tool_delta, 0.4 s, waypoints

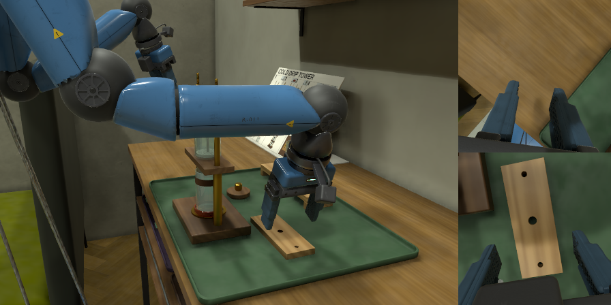R 111 314 646, -12 94 32, 93 0 36, 82. L -171 140 1083, 26 91 32, 78 0 -63, 36. Base. Camera 378, 0 29 96, 100 0 0

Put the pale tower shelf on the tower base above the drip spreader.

R500500515 L500500500 B500500500
